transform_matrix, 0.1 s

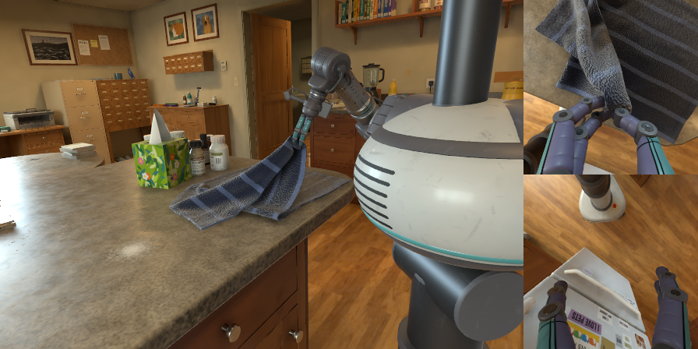R 270 55 1098, 0 0 -100, 0 100 0, 83, tips 0 -50 96, 8 49 97, -8 49 97. L -112 367 1064, -35 18 -92, 45 89 1, 0, tips 0 1 95, 8 -10 95, -8 -2 98. Camera -282 -329 1197, 11 95 -28, 99 -13 -5
right matrix: -1.000 -0.001 0.001 0.270 -0.001 1.000 0.000 0.055 -0.001 0.000 -1.000 1.098; gripper: 0.083; thumb: 0.000 -0.050 0.096; index: 0.008 0.049 0.097; middle: -0.008 0.049 0.097
left matrix: -0.822 0.449 -0.350 -0.112 0.411 0.893 0.182 0.367 0.395 0.005 -0.919 1.064; gripper: 0.000; thumb: 0.000 0.001 0.095; index: 0.008 -0.010 0.095; middle: -0.008 -0.002 0.098

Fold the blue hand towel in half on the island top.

left matrix: -0.896 0.351 -0.273 -0.082 0.303 0.931 0.203 0.384 0.326 0.099 -0.940 1.050; thumb: 0.000 -0.014 0.084; index: 0.008 -0.003 0.092; middle: -0.008 0.017 0.087
